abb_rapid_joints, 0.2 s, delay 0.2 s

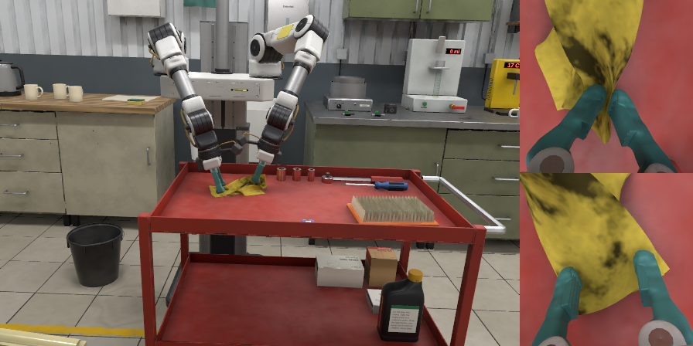R joints -6 80 24 67 -13 32 -71, 510 58 844, -1 29 -96, 100 5 0, 46. L joints 36 73 36 92 -34 30 -81, 475 163 861, 0 -32 -95, -100 0 0, 2. Torso joints 782. Camera 1720 195 1252, -96 -2 -29, -3 100 3
T_ROB_R: MoveAbsJ [-6.4,79.8,24.4,67.0,-13.5,32.1,-71.5], vmax, fine, tool0;
T_ROB_R: g_MoveTo 46.2;
T_ROB_L: MoveAbsJ [35.7,73.1,35.6,92.4,-34.1,30.0,-80.7], vmax, fine, tool0;
T_ROB_L: g_MoveTo 2.4;
Set_torso [782.3];

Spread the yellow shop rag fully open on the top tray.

T_ROB_R: MoveAbsJ [-6.1,76.0,24.8,72.3,-13.9,31.3,-71.5], vmax, fine, tool0;
T_ROB_R: g_MoveTo 62.0;
T_ROB_L: MoveAbsJ [36.4,70.9,36.8,93.4,-33.3,31.6,-80.6], vmax, fine, tool0;
T_ROB_L: g_MoveTo 0.4;
